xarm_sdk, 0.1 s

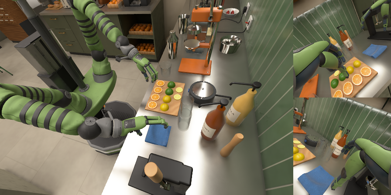R 689 -309 157, 37 27 -89, 82 35 45, 111, tips 15 -22 143, 23 104 144, 6 104 144. L 586 -18 156, 35 -16 -92, -87 30 -38, 37, tips 15 -15 147, 23 -67 143, 6 -67 144. Camera 828 -546 707, -30 56 -77, 94 32 -14
right.set_servo_cartesian([689.2, -309.4, 156.9, 152.9, -5.3, 115.9])
right.set_gripper_position(799)
right.move_thumb(15.0, -22.0, 143.0)
right.move_index(23.2, 104.3, 144.1)
right.move_middle(6.3, 103.8, 143.9)
left.set_servo_cartesian([586.2, -17.7, 155.8, -157.6, -2.2, -110.1])
left.set_gripper_position(268)
left.move_thumb(15.2, -14.5, 146.5)
left.move_index(23.1, -66.6, 143.5)
left.move_middle(5.9, -66.8, 143.6)

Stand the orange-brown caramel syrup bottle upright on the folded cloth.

right.set_servo_cartesian([685.8, -309.7, 167.7, 150.5, -5.0, 115.1])
right.set_gripper_position(803)
right.move_thumb(14.9, -23.2, 143.1)
right.move_index(23.2, 104.5, 144.1)
right.move_middle(6.2, 104.1, 143.9)
left.set_servo_cartesian([561.3, 35.3, 161.0, -157.0, -1.5, -108.6])
left.set_gripper_position(269)
left.move_thumb(15.3, -14.4, 146.5)
left.move_index(23.0, -66.7, 143.4)
left.move_middle(5.9, -66.9, 143.6)
